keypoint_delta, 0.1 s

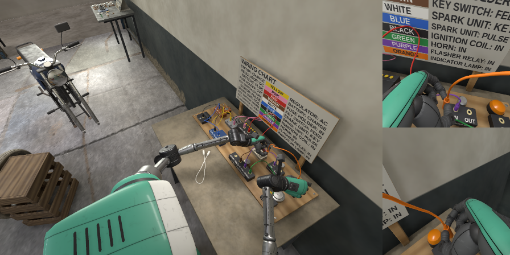R 408 832 440, 41 72 57, 85 -8 -52, 0, tips 18 35 106, 19 56 107, 7 45 63, -10 43 56, -22 42 51. L 323 848 604, 54 72 -43, -62 0 -78, 2, tips 19 -34 107, 19 -56 108, 7 -45 63, -10 -42 56, -22 -42 51. Base. Camera 984, -6 72 69, 100 8 0

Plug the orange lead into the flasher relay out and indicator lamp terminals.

R513544507496499503489502508t502516491i504483487m500500500r500500500l500500500 L500500500503499504497499497t502482490i504518486m500500500r500500500l501500500 B500500500
